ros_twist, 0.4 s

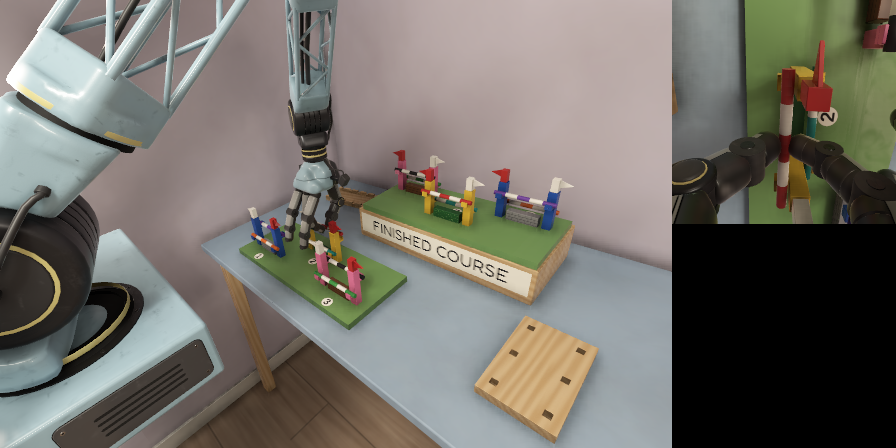R 593 183 106, -3 -3 -100, -100 2 3, 5, tips 0 -15 176, 30 95 176, 0 13 178, -30 95 176. Base. Camera 114 -432 544, 56 66 -50, 72 -69 -12

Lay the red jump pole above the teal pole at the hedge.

twist: {linear: {x: 0.000, y: -0.001, z: -0.004}, angular: {x: 0.05, y: 0.01, z: 0.00}}
gripper: {position: 0.000}
thumb: {thumb_x: 0.000, thumb_y: -0.003, thumb_z: 0.000}
index: {index_x: 0.000, index_y: 0.000, index_z: 0.000}
middle: {middle_x: 0.000, middle_y: 0.003, middle_z: 0.001}
ring: {ring_x: 0.000, ring_y: 0.000, ring_z: 0.000}
cmd_vel: {linear: {x: 0.000, y: 0.000}, angular: {z: 0.000}}
